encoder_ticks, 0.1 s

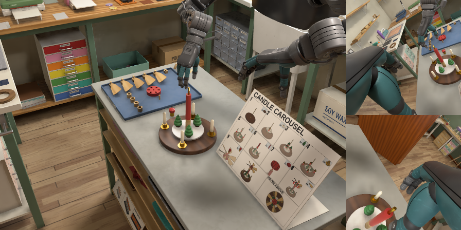R joints 28 38 -57 127 23 -76 37, 409 -46 276, 0 0 -100, 85 53 0, 65, tips 15 7 125, 24 87 126, 6 87 126, -10 40 66. L joints 43 103 -48 120 137 -53 -62, 400 344 460, 7 -16 -98, -40 90 -18, 96, tips 15 12 123, 21 -106 124, 4 -106 125, -13 -107 122. Torso joints 686. Base. Camera 1013 968 956, -38 -72 -58, -88 47 -1
2371,2479,1395,3498,2314,1188,2469,65,15,7,125,24,87,126,6,87,126,-10,40,66,2537,3217,1506,3416,3607,1448,1338,96,15,12,123,21,-106,124,4,-106,125,-13,-107,122,686,0,0,2048

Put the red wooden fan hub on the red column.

2365,2493,1399,3502,2318,1199,2467,69,15,1,125,24,92,126,6,93,126,-10,40,66,2537,3217,1505,3416,3607,1448,1338,96,15,12,123,21,-106,124,4,-106,125,-13,-107,122,686,0,0,2048
